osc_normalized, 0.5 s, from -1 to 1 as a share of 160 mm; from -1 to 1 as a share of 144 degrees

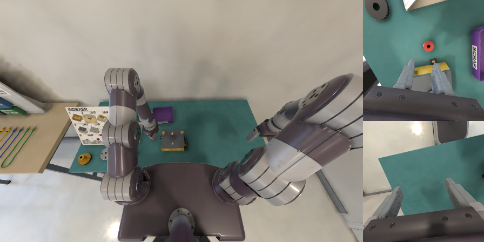R 267 -392 303, 0 0 -100, 0 100 0, 94. L 385 190 110, 0 2 -100, 93 -38 -1, 38. Base. Head 0 57. Camera 12 -1 863, 54 0 -84, 0 -100 0

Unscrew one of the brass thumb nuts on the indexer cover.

[-0.001, -0.004, -0.001, 0.000, 0.000, 0.000, -1.00, 0.175, -0.291, -0.103, 0.000, -0.001, -0.302, 0.19, 0.000, 0.000, 0.000, 0.000, 0.000]
